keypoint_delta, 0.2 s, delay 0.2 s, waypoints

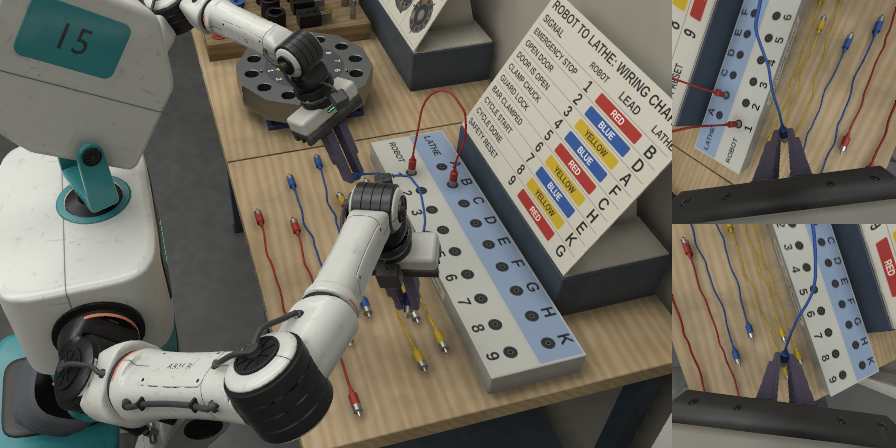R 110 872 738, 23 95 21, 96 -18 -21, 14. L 29 873 1047, 34 94 -4, -69 23 -69, 14. Base. Camera 973, 0 69 72, 100 0 0

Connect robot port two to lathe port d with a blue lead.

R509513514536471552508477552 L503507529556472478532480466 B500500500
